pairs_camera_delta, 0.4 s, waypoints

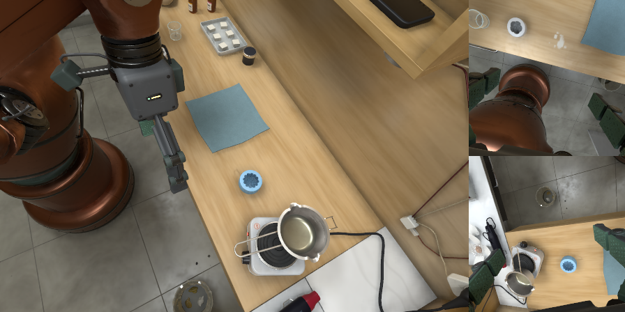R -125 5 420, -4 69 73, -52 -64 57, 138. L -260 -361 604, -10 44 89, 45 82 -35, 138. Camera 1438, 10 -44 -89

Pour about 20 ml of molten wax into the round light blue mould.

R: position x=+67 y=+21 z=+49 rotation rx=-10.7 ry=+1.4 rz=-8.0 | L: position x=+0 y=+1 z=+0 rotation rx=-0.1 ry=+0.0 rz=+0.0
